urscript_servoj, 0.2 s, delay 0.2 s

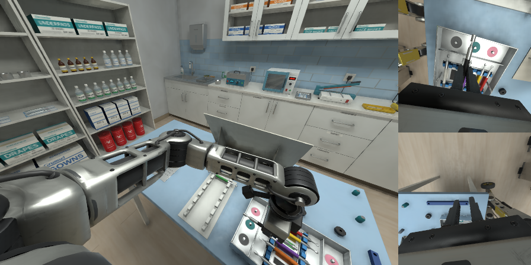R joints 103 98 -109 122 -95 86 109, 300 -421 150, 0 0 -100, -100 -9 0, 22. L joints 72 4 -91 92 -108 89 -12, 362 -63 80, 0 0 -100, 98 -18 0, 9. Torso joints 480. Base. Camera 119 40 532, 74 38 -55, 46 -89 0
servoj([1.8006, 1.7070, -1.9074, 2.1217, -1.6568, 1.4949, 1.9022]) # right
rq_move(203) # right
servoj([1.2577, 0.0714, -1.5807, 1.6033, -1.8808, 1.5536, -0.2143]) # left
rq_move(235) # left
set_torso([0.480])
set_base([0.000, 0.000, 0.0000])

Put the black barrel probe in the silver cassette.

servoj([1.2244, -0.1130, -1.6175, 1.5099, -1.9100, 1.5476, -0.1313]) # left
rq_move(242) # left
set_base([0.000, 0.000, 0.0003])
